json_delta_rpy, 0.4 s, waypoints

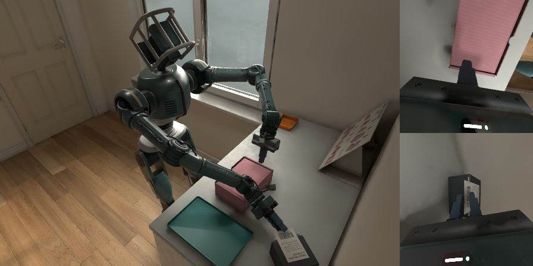R 757 -140 81, 90 -15 -41, 40 -5 91, 15. L 541 83 143, 1 -19 -98, -100 3 -1, 0. Base. Camera 905 -724 920, -55 60 -59, 76 65 -4

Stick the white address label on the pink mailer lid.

{"right": {"position": {"x": 2.2, "y": 0.4, "z": 2.9}, "rotation": {"roll": 0.0, "pitch": 0.0, "yaw": 0.1}, "grip": 0.00}, "left": {"position": {"x": 0.1, "y": 0.1, "z": -0.2}}, "base": {"forward": -0.1, "left": 0.2, "turn_left": 0.0}}
